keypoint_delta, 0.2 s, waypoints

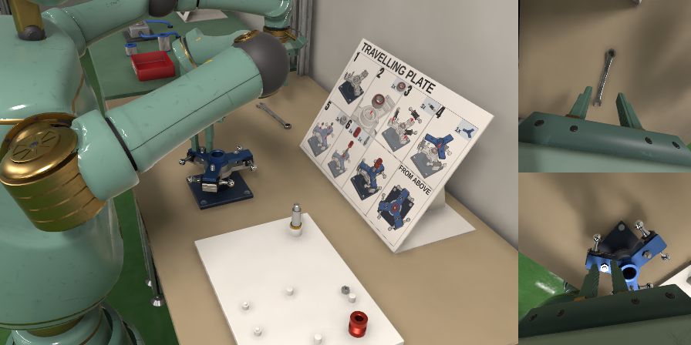R -124 554 932, 0 100 -1, 98 -1 -22, 21. L 44 546 1247, 0 100 -1, -86 0 -52, 44. Base. Camera 640, 0 56 83, 100 0 0

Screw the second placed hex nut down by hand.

R500500500500499490502499512 L500500500 B500500500
